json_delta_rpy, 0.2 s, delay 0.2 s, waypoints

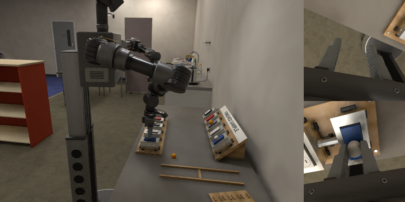R 321 -149 97, 0 0 -100, -17 -99 0, 23. L 357 467 206, 0 0 -100, 2 -100 0, 45. Base. Camera 277 -1206 619, 4 96 -29, 100 -4 2

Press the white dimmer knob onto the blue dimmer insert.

{"right": {"position": {"x": 0.2, "y": 0.5, "z": -7.5}, "rotation": {"roll": -0.4, "pitch": -0.3, "yaw": -0.1}, "grip": 0.11}, "left": {"position": {"x": 0.1, "y": 0.0, "z": 0.0}, "rotation": {"roll": 0.3, "pitch": -0.5, "yaw": 0.0}}}
